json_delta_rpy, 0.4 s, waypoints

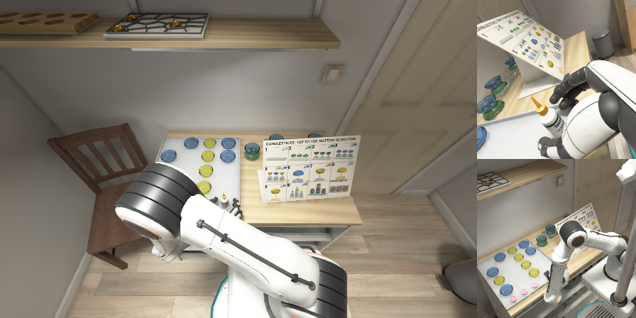R 410 217 51, 88 -16 -46, -18 -98 -1, 65, tips 22 23 176, 34 109 178, 9 110 178, -14 57 94, -31 56 84. Base. Head 0 50. Camera 17 159 828, 64 0 -77, 0 -100 0

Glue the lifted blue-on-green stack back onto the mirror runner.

{"arm": {"position": {"x": -50.6, "y": 12.4, "z": 39.3}, "rotation": {"roll": 6.5, "pitch": -1.4, "yaw": -7.3}, "grip": 0.71, "thumb": {"thumb_x": 0.0, "thumb_y": -15.9, "thumb_z": 0.0}, "index": {"index_x": -0.3, "index_y": 16.4, "index_z": 0.0}, "middle": {"middle_x": 0.0, "middle_y": 16.3, "middle_z": 0.0}, "ring": {"ring_x": -0.1, "ring_y": 0.7, "ring_z": -0.4}, "little": {"little_x": 0.2, "little_y": 0.0, "little_z": 0.0}}, "base": {"forward": 0.1, "left": 0.0, "turn_left": 0.0}}
